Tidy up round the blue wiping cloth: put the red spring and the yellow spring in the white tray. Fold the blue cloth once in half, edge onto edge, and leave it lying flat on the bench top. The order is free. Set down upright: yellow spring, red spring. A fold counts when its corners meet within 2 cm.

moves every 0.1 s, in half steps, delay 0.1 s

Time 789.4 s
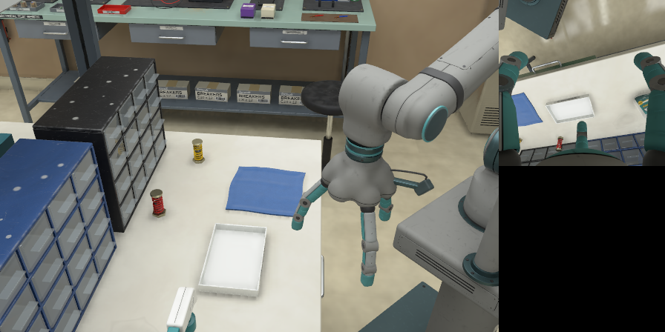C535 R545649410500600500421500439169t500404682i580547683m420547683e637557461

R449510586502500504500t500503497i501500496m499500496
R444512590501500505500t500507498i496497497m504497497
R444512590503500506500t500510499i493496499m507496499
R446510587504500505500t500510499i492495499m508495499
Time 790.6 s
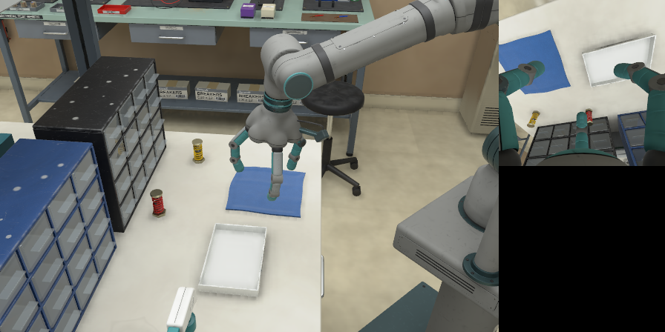C535 R508657469491600504421495439116t500427679i556532679m444532679e619561465

R442512591503500506500t500509500i490494500m511494500
R438508593503500506500t500511500i490494500m511494500
R438510593503500506500t500512500i489494500m511494500
R441512593503500506500t500512500i490494500m510494500
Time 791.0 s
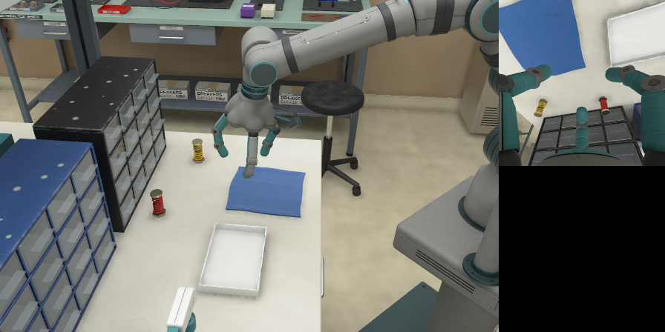C535 R495660490487599505422493438089t500439679i544525679m456525679e608565469

R444516590503500506500t500512500i490494500m510495500
R448518588t500512500i495497500m505497500
R448518588502502504500t500512500i495497500m505497500
R446516587502502504500t500512500i496498500m503498500
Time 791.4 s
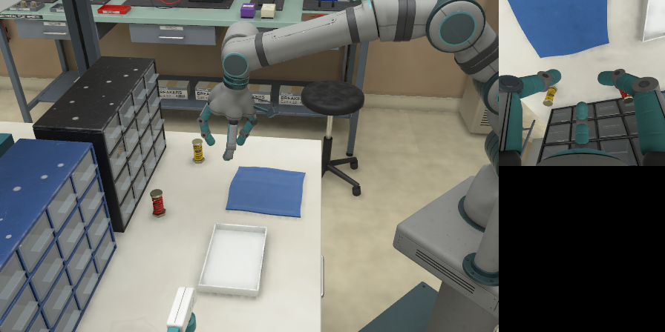C535 R483664511485599506422492438064t500454679i534520679m466520679e595573476

R447520590502500504500t500504498i492495497m508495497
R447524594t500513495i479488491m521488491
R449524591t500504499i494497498m506497498
R453522579t500513497i488493495m512493495
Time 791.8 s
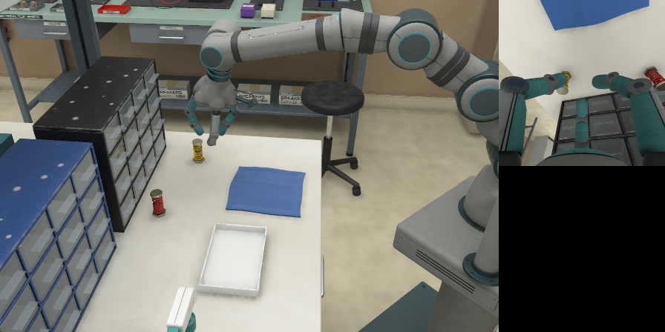C535 R471669531484598507422491438035t500466676i521512674m479512674e582586485

R458518568t500496503i512507505m488507505
R465516556
R477512540
R489506519
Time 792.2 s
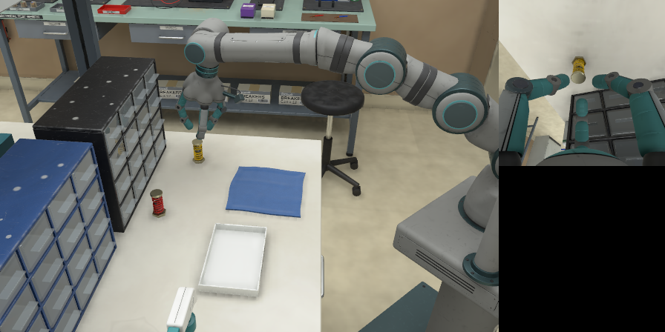C535 R462673545483598507422491438046t500466678i528516678m472516678e571604493

hold
hold
hold
hold
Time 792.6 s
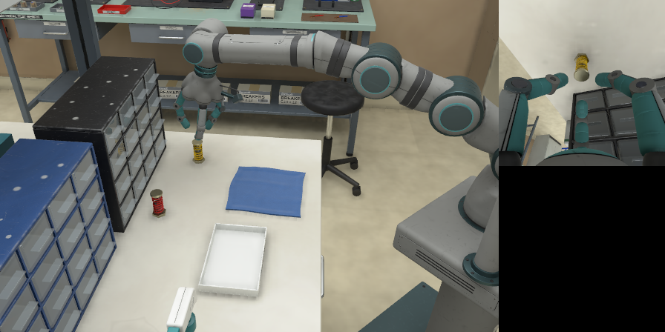C535 R462673547483598507422491438052t500464678i531518679m469518679e569607495

R498514499
R498532499
R499544497t500504499i494497498m506497498
R500544500t500504500i497498500m503498500
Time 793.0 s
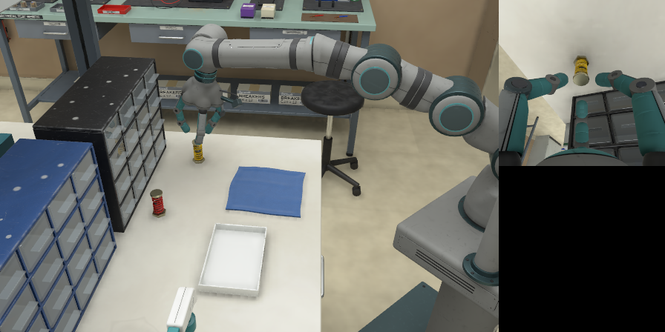C535 R461678546483598507422491438052t500464678i531518679m469518679e569608495

R500540500t500504499i494497498m506497498
R500530500t500501501i500500501m500500501
R500516500t500505498i493496497m507496497
Rt500499501i502501501m498501501
